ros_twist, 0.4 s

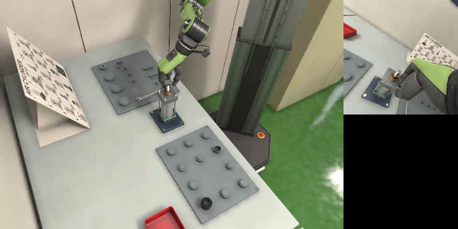R 399 -345 162, 0 3 -100, 62 -78 -3, 9, tips 15 30 125, 16 64 125, 7 43 74, -10 40 66. Base. Camera 1123 -170 881, -62 -14 -77, -26 97 3

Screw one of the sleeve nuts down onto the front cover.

twist: {linear: {x: 0.002, y: 0.000, z: 0.000}, angular: {x: -0.07, y: 0.02, z: 0.21}}
gripper: {position: 0.010}
thumb: {thumb_x: 0.000, thumb_y: 0.000, thumb_z: 0.000}
index: {index_x: 0.000, index_y: 0.000, index_z: 0.000}
middle: {middle_x: 0.000, middle_y: 0.000, middle_z: 0.000}
ring: {ring_x: 0.000, ring_y: 0.000, ring_z: 0.000}
cmd_vel: {linear: {x: 0.000, y: 0.000}, angular: {z: 0.000}}
